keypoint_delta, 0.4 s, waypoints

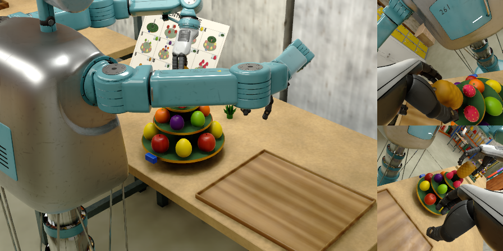R 178 815 1452, -1 100 0, -85 0 52, 42, tips 15 18 124, 21 75 126, 4 75 125. L -35 758 1597, 0 100 0, 19 0 98, 76, tips 15 -1 125, 21 -92 126, 4 -92 125. Base. Camera 1897, -1 51 86, 100 2 0

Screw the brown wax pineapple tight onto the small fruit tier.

R499500501505499497497500502t500499500i500500500m500500500 L500500500435501496563501506t500501500i500500500m500500500 B500500500
